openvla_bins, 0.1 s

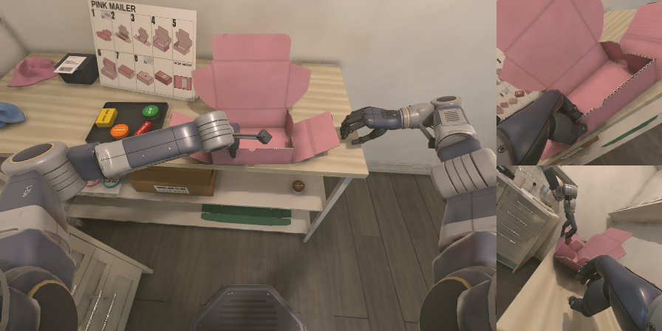R 318 -85 707, -49 43 76, -86 -39 -34, 31, tips 15 23 125, 21 70 125, 4 70 125, -13 70 121, -28 73 109. L -44 -41 681, 0 57 82, -7 82 -56, 0, tips 16 -37 124, 21 -48 125, 4 -48 125, -12 -47 121, -27 -49 109. Base. Head 0 55. Camera 595, 0 -57 -82

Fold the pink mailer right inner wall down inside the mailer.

126 128 127 128 126 128 85 128 127 129 128 129 128 128 129 128 128 129 128 128 129 128 128 128 128 128 128 128 0 128 128 128 128 128 128 128 128 128 128 128 128 128 128 128 128 128 128 128 128
